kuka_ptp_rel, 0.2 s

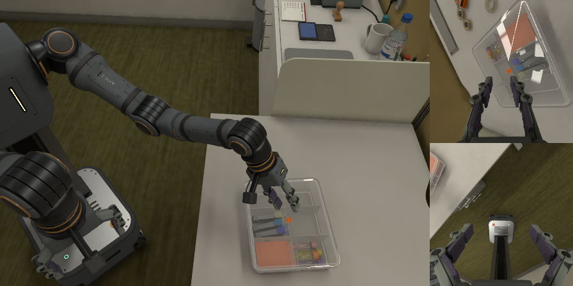R joints 110 -22 4 8 -112 23, 611 12 309, 0 0 -100, 0 -100 0, 106. L joints 59 20 59 6 -88 -81, 729 429 140, 48 20 -86, -79 -32 -52, 37. Torso joints 552. Camera 919 41 900, -47 39 -79, 65 76 0

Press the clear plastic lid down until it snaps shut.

R: PTP_REL {A1 0.24, A2 0.02, A3 -0.39, A4 0.08, A5 0.18, A6 -0.04}
R: GRIP(106.0)
L: PTP_REL {A1 -2.41, A2 0.74, A3 8.31, A4 1.01, A5 -5.87, A6 1.19}
L: GRIP(70.7)
